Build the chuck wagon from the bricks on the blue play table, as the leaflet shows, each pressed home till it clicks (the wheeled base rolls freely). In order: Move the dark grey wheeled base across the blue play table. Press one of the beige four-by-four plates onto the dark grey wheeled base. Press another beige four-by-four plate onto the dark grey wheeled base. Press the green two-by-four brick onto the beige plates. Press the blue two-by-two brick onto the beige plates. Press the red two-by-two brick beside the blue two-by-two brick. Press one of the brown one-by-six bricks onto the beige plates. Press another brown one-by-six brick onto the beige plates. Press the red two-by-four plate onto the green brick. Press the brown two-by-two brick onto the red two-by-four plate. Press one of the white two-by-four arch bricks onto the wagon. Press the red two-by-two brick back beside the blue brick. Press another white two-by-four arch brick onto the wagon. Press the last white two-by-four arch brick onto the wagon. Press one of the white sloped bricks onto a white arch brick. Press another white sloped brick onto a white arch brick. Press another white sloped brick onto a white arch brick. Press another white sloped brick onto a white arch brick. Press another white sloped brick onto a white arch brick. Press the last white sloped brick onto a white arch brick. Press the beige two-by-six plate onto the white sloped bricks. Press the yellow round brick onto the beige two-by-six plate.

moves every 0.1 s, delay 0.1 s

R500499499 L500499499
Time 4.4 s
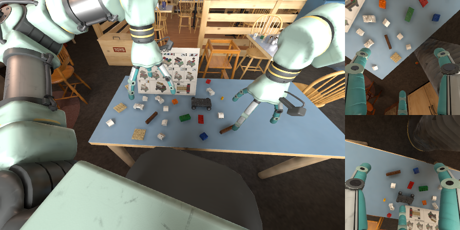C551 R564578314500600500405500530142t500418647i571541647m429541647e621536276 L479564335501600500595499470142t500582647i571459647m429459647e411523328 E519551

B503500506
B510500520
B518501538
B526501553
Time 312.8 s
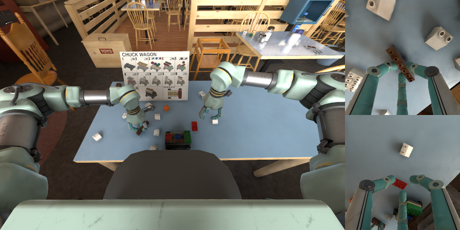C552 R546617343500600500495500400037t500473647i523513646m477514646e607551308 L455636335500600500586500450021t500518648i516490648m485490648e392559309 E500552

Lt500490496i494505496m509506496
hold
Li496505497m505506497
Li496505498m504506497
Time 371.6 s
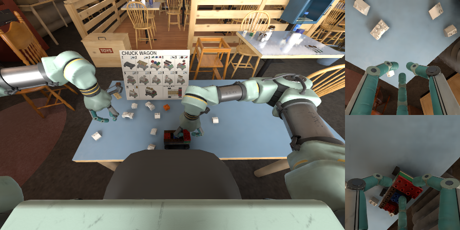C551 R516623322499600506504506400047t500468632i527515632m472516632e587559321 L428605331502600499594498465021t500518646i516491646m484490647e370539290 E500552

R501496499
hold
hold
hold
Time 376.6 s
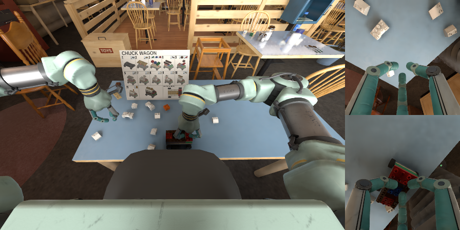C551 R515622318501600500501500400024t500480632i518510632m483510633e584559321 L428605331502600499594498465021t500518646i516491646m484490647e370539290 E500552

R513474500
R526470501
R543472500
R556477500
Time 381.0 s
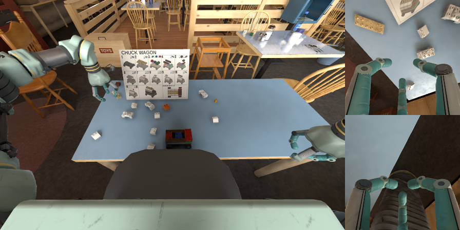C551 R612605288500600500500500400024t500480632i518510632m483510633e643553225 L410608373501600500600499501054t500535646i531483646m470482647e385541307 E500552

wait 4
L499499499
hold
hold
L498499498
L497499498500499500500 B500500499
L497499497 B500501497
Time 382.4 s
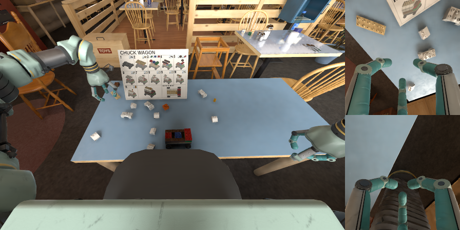C551 R612605288500600500499500400024t500480632i518510632m483510633e642553224 L409608373501600500600499502054t500535646i531482646m470482647e384542306 E500552

L490499492 B499504489
L488499491500497500500 B498504487
L487499489500496500500 B498504486
L486499487500496500500 B498505485
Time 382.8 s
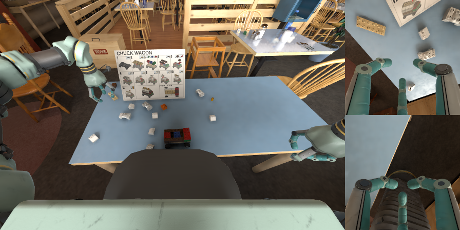C551 R612605288500600500499500400024t500480632i518510632m483510633e642553224 L406608371501600500600499505054t500535646i531482646m470482647e382542305 E500552

L485498487500495500500 B498506483
L484499486500495500500 B498506482
L483499485500495500500 B498506481
L482499484500495500500 B498506480
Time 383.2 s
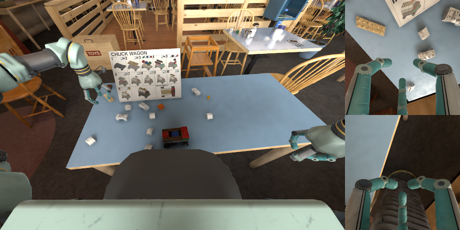C552 R614606290500600500500500400024t500480632i518510632m483510633e644554227 L403609369501600500599499510054t500535646i531482646m470482647e379543302 E500552

L482499483500495500500 B497506479
L481499481500494500500 B497507478
L481499480500494500500 B497508477
L480499479500493500500 B497508477
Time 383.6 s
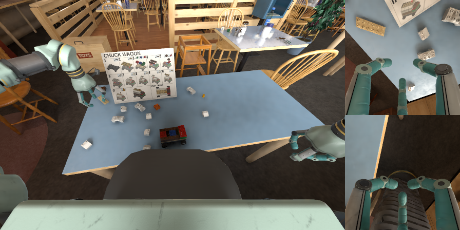C551 R613603284500600500498500400024t500480632i518510632m483510633e642551220 L397607360500600501599500514054t500535646i531482646m470482647e374541293 E500552

L480499479500493500500 B497508477
L480499478500493500500 B498508476
L481499478500493500500 B498508475
L481499477500493500500 B497508475
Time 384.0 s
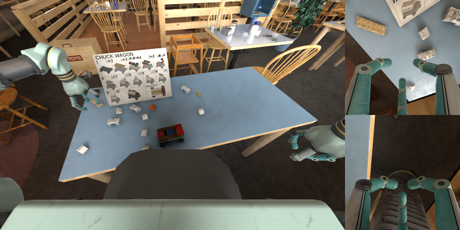C552 R613606284500600500499500400024t500480632i518510632m483510633e643553221 L391609354500600501598500522054t500535646i531482646m470482647e369543287 E500552

L481498476500493500500 B497508475
L481498475500494500500 B497508474
L482499476500494500500 B497508474
L483499476499493500500 B497508475
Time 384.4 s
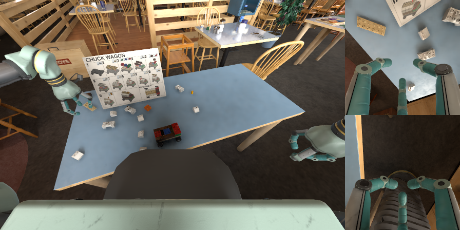C552 R615603285500600500499500400024t500480632i518510632m483510633e645551222 L386606346500600501595499530054t500535646i531482646m470482647e366541278 E500552

L483499475499493500500 B497508476
L484499475500493500500 B497508476
L484499475500493500500 B497508476
L485499476500494500500 B497507476
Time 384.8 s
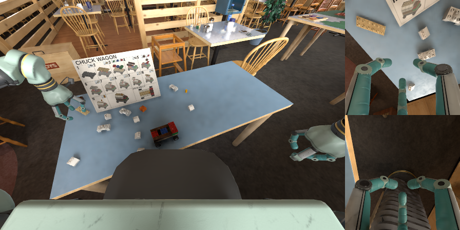C552 R615607286500600500499500400024t500480632i518510632m483510633e645555223 L381610340500600500593500537054t500535646i531482646m470482647e362546272 E500552

L486499476500494500500 B497507477
L487499477500494500500e492500478 B497507478
Re500499503 L488499477500494500500 B498507479
L489499478500494500500 B498507480
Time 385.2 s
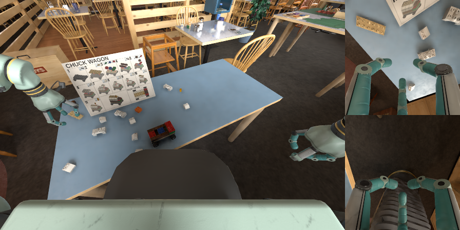C552 R615607286500600500499500400024t500480632i518510632m483510633e645555223 L376610333500600501590500543054t500535646i531482646m470482647e359548264 E500552

L490500479500495500500 B498506481
L490498480500495500500 B498506482
L492497481500495500500 B498505484
L492498482500495500500 B498505485
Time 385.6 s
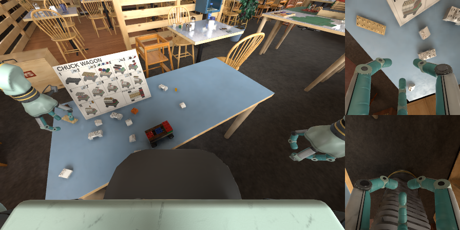C551 R616605285500600500500500400024t500480632i518510632m483510633e646553222 L374608325500600501588500548054t500535646i531482646m470482647e358547256 E500552

L493499484500496500500 B498504486
L494499485500497500500 B498504487
L495499487500497500500 B498504489
L496499488500497500500 B499503491
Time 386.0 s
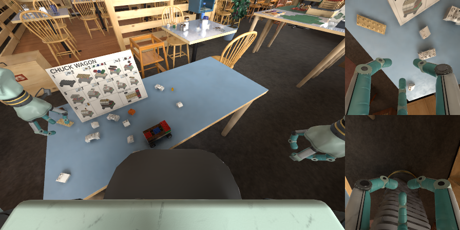C552 R616605287500600500499500400024t500480632i518510632m483510633e646553223 L372609322500600501585499552054t500535646i531483646m470482647e357549253 E500552

L496499490 B499502492
L497499492500498500500 B499502494
L498498493 B500502495
hold
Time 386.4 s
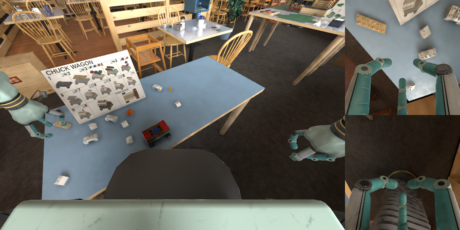C552 R616605287500600500500500400024t500480632i518510632m483510633e646553224 L370609318500600501584499555054t500535646i531483646m470482647e356550249 E500552

B500500498
L501499501
B499501498
L500499499 B499502497
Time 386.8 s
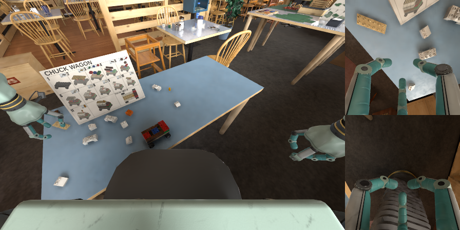C552 R616605287500600500500500400024t500480632i518510632m483510633e647553224 L370609317500600501583499555054t500535646i531482646m470482647e357550248 E500552

L498499496500499500500 B499502495
L497499493500498500500 B499502493
L497499492 B498503491
L496498490500497500500 B498503490
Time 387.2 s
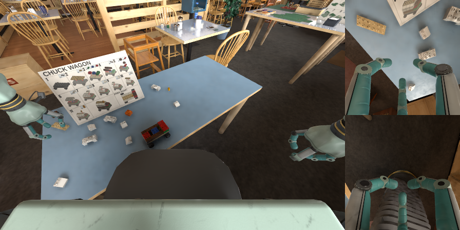C552 R616605287500600500499500400024t500480632i518510632m483510633e646553224 L370609317500600501583499556054t500535646i531482646m470482647e356550248 E500552

L495499488500497500500 B498503489
L495499486500496500500 B498504488
L495499485500496500500 B497505486
L494499483500496500500 B497505484
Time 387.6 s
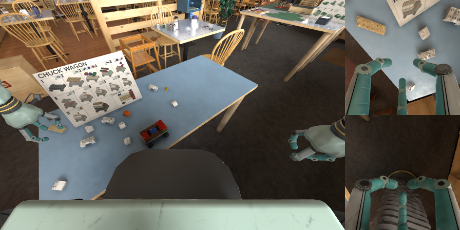C552 R616606290500600500501500400024t500480632i518510632m483510633e647554227 L368609314500600501580500559054t500535646i531482646m470482647e356551244 E500552

L494499482500496500500 B497506483
L494499481500495500500 B497506482
L493499480500495500500 B496506481
L493499478500495500500 B496506480
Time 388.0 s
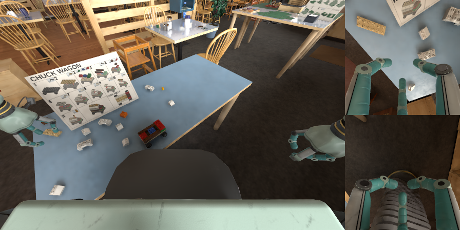C552 R616606290500600500500500400024t500480632i518510632m483510633e646554227 L366609309500600501578500563054t500535646i531482646m470482647e356553239 E500552

L494498477500495500500 B496507479
L494499476500494500500 B496508478
L493499476500494500500 B496508477
L493499474500493500500 B496508477
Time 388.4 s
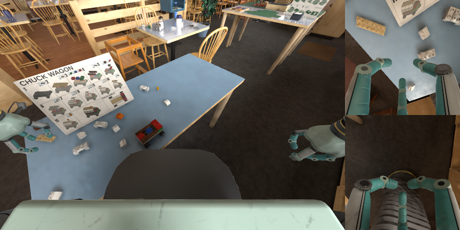C552 R614610284500600500499500400024t500480632i518510632m483510633e643558220 L362613300500600501575500566054t500535646i531482646m470482647e353559230 E500552

L494499473500493500500e503509476 B496508476
L495499472500493500500 B495508475
L496499472500493500500 B495508475
L496498472500493500500 B495508475
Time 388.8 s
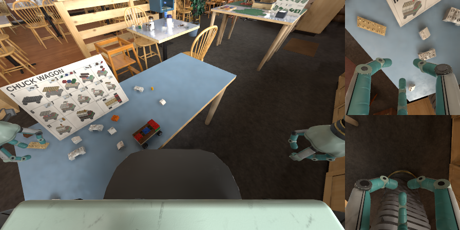C551 R615604286500600500499500400024t500480632i518510632m483510633e645552223 L361607295500600501570499572054t500535646i531482646m470482647e355555225 E500552

L496499472499493500500 B496508475
L496499472499493500500e506508475 B496508475
L497499472500493500500 B495508475
L498499471500493500500 B495509475
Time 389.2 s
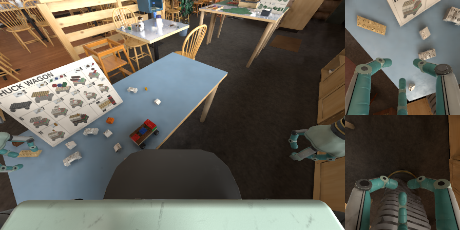C552 R612607285500600500500500400024t500480632i518510632m483510633e642555222 L356610284500600501564500577054t500535646i531482646m470482647e354560214 E500552

L498499470500493500500 B495509475
L498499471500493500500 B496508475
L499499473500493500500 B496508476
L500499474500494500500e510506476 B496508476
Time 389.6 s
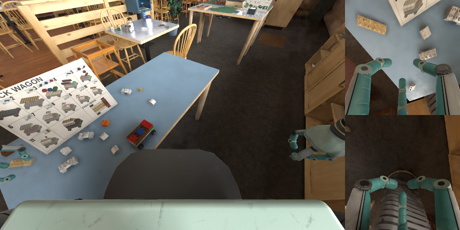C551 R614606285500600500499500400024t500480632i518510632m483510633e644554223 L358609277500600501558500581054t500535646i531482646m470482647e358561207 E500552

L500499474500494500500 B496507477
L500499474500494500500 B496507478
L501499475500494500500 B496507479
L501499476500494500500 B496507480
